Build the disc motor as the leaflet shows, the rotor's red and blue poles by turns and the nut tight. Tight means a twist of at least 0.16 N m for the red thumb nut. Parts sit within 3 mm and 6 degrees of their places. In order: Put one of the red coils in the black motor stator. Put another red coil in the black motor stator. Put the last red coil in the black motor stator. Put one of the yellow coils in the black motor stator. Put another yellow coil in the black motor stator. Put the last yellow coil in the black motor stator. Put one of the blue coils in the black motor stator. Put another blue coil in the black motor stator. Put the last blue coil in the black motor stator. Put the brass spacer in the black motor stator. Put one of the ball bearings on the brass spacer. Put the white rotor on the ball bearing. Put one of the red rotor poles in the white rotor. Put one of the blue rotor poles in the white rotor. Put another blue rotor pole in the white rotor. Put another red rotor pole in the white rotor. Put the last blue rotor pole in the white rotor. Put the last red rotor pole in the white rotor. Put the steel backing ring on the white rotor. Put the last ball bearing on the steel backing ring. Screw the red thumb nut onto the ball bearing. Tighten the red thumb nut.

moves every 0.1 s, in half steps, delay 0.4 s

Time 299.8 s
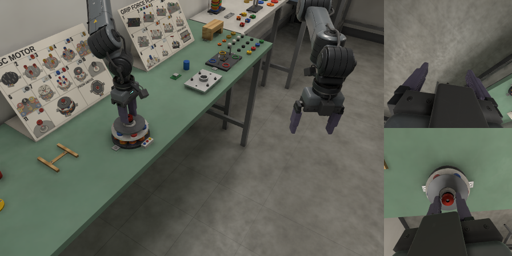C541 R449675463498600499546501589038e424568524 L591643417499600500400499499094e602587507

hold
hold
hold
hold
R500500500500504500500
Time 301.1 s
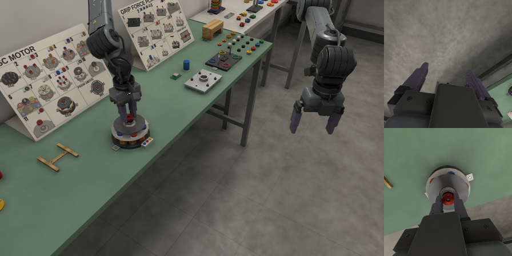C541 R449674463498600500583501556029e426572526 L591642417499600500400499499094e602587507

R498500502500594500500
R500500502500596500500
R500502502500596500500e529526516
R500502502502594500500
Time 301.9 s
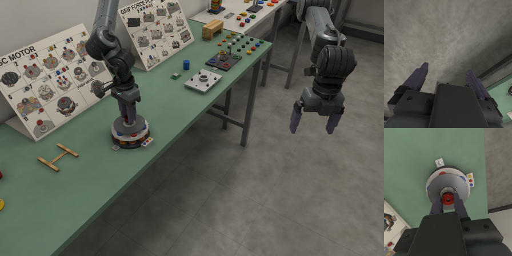C541 R449674464500600502564502423029e436582534 L591642417499600500400499499094e602587507

R500500500500594500500
R500500500500592500500
R500500500500576500500
R500500500500554500500e535516508
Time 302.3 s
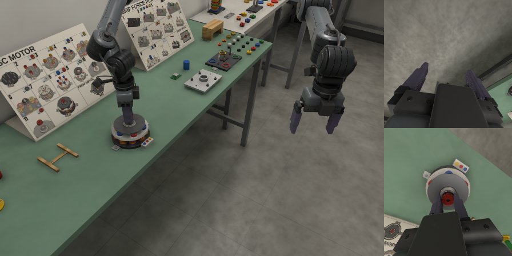C541 R449675464502600501496501400029e444588538 L591642417499600500400499499094e602587507

R500500500500528500500
hold
hold
R500500498500520500500
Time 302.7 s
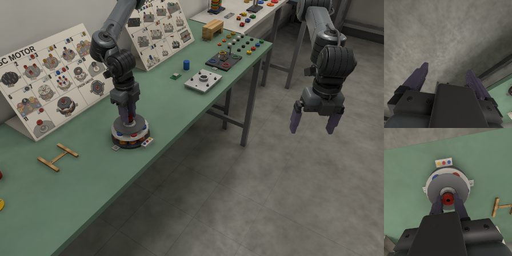C541 R450675464502600500442501419029e452592540 L591642417499600500400499499094e602587507

R500500498500546500500
R500500498500572500500
R500500498500590500500
R500500498500598500500
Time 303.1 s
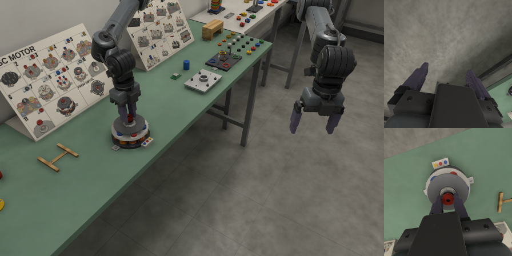C541 R450675463502600500434501425029e454593540 L590643417499600500400499499094e602587507

R500500496500600500500
R498498496498602500500
R498498496498602500500
R498498498498600500500
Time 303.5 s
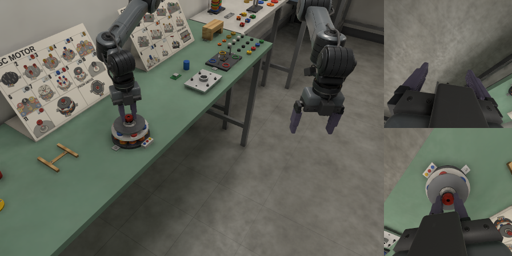C541 R450675463501600499402501480029e464596542 L591643417499600500400499499094e602587507

R498500498500600500500
R498500498500600500500
R498500500498600500500
R498500500498600500500
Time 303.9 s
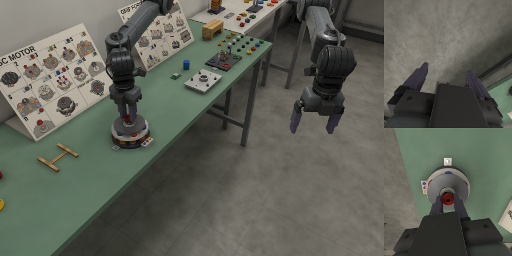C541 R449675463500600498416501554029e474598545 L591643417499600500400499499094e602587507

R500500500500600500500
R498500500500598500500
R498500500500598500500
R500500500500600500500
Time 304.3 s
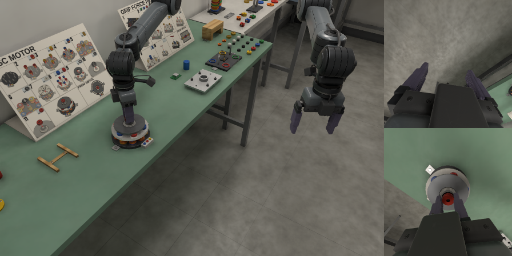C541 R449675463499600498479501598029e481599546 L591642417499600500400499499094e602587507

R500500498500596500500
R500500498500578500500
R502500498500556500500e506500496
R502500498498528500500
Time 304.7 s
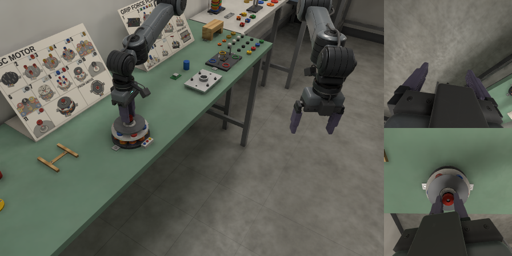C541 R449675463498600500553501585029e485599544 L591643417499600500400499499094e602587507

R500500500498508500504
hold
hold
hold
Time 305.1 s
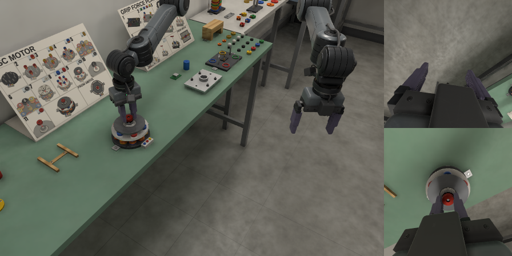C541 R449675463498600500584501554027e487599542 L590643417499600500400499499094e602587507

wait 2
R500500500500514500500
R500500500500530500500
R500500500500536500500
R500500500500534500500
R500500500500520500500
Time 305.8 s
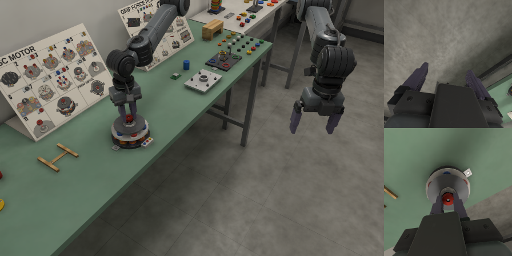C541 R449675463499600501587501549027e487599542 L591642417499600500400499499094e602587507

hold
hold
R500500500500500500514
R500500500500500500511
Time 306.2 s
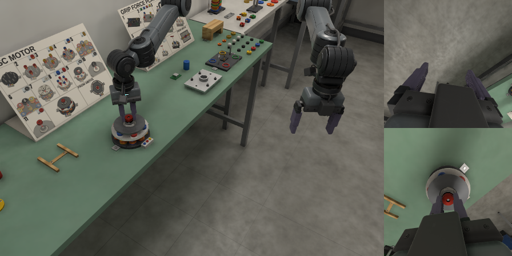C541 R449675463499600501596501529027e489599540 L591642417499600500400499499094e602587507

hold
hold
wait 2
R500500500500490500500
R500500500500470500500
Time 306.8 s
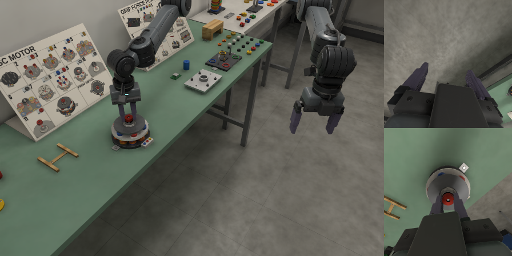C541 R449675463499600501596501529040e489599540 L591643417499600500400499499094e602587507

R498500500500444500500
R498500500500420500500
R500500500500406500500
R500500500500402500500
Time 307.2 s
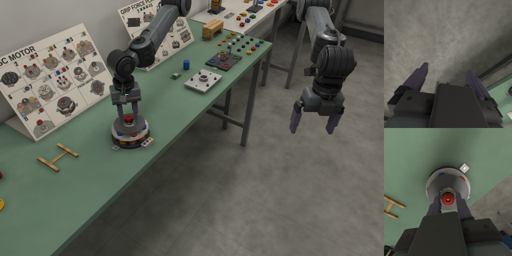C541 R449675463499600501592501539038e488599541 L591642417499600500400499499094e602587507

R498500500500402500500
R500500502500404500500
R500500502500404498500
R502500500500404498500
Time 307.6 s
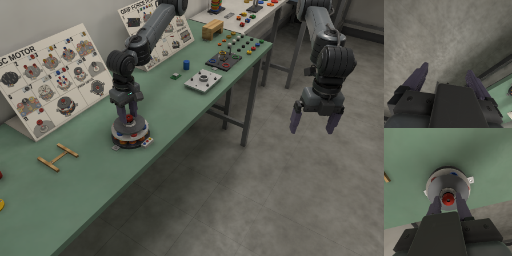C541 R449675463498600500547501588038e484599544 L591643417499600500400499499094e602587507

R502500498500404500500
R500502498500402500500
R500502500500402498500e468498494
R498500500500404498500
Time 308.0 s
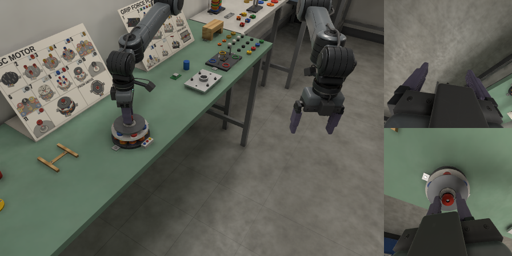C541 R449675463499600499474501597038e480599546 L590643417499600500400499499094e602587507

R498498500500404500500
R502500498500404500500
R500500500500402498500
R498500500500402498500
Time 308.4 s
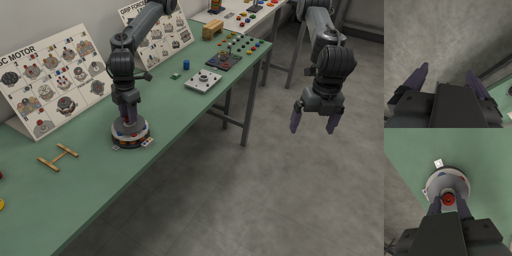C541 R449675463500600498415501552038e473598545 L590643417499600500400499499094e602587507

R498500500500404500500
R500502500502404500500
R500500498502404500500
R500498498500404500500
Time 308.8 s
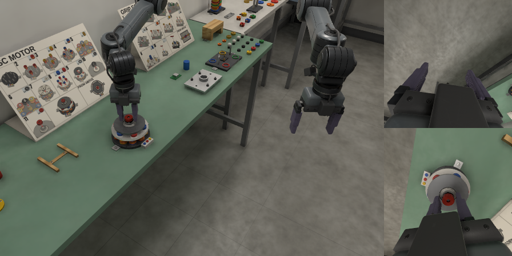C541 R449675463501600498402501479038e464596543 L590643417499600500400499499094e602587507

R500500500500404498500
R500500502500404498500
R500498500500404500500
R500498502500402500500
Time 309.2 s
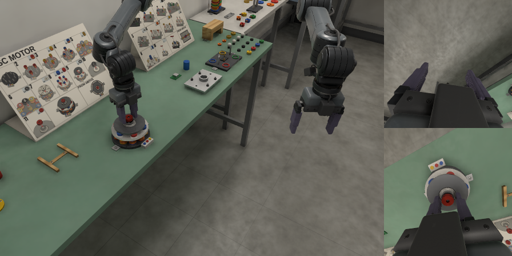C541 R449675463501600500443501418038e451592540 L590642417499600499400499499094e602587507

R500500500500402500500e465476484
R500500500500404500500
R502500500500404498500
R500498500500402498500
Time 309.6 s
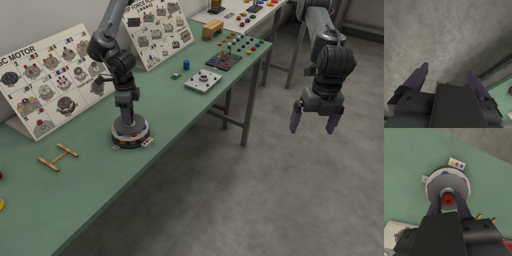C541 R449675464501600501515501401038e440585536 L591643417499600500400499499094e602587507

R498498500500402500500
R500500500500404500500e481478483
R500500500500404500500
R500500500500402500500
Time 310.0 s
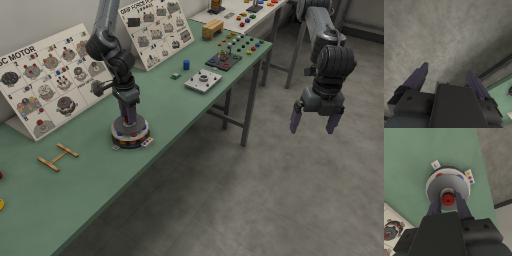C541 R449675464500600502579501438038e433580532 L590643417499600500400499499094e602587507

R500500498500402500500
R500500498500402500500
R500500502500414500500e489486489
R500498502500434500500
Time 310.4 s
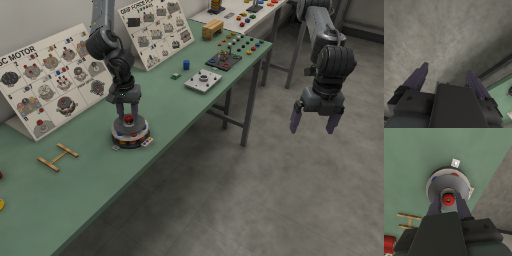C541 R449675464498600501600501509038e428574529 L591643417499600500400499499094e602587507

R500500502500458500500
hold
R500500500
hold
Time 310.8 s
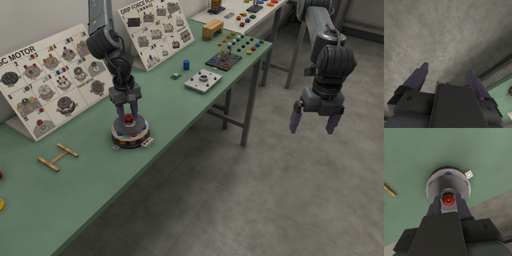C541 R449675464498600500574502567038e426571526 L590643417499600500400499499094e602587507

hold
R502500500
R502500498500500500485
R502500498
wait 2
